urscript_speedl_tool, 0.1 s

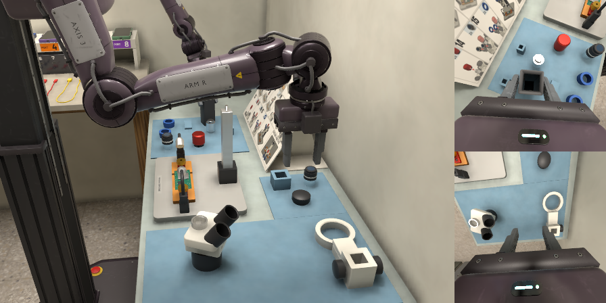R 145 418 712, 0 100 0, 99 0 12, 50. L -74 569 1375, 25 81 -53, -90 0 -43, 48. Base. Camera 655, 0 49 87, 100 1 0

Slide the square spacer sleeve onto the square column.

speedl(in_tool([0.000, 0.000, 0.000, 0.00, 0.00, 0.00]), a=5) # right
rq_move(138) # right
speedl(in_tool([0.000, 0.000, 0.000, 0.00, 0.00, 0.00]), a=5) # left
rq_move(197) # left
set_base([0.000, 0.000, 0.00])
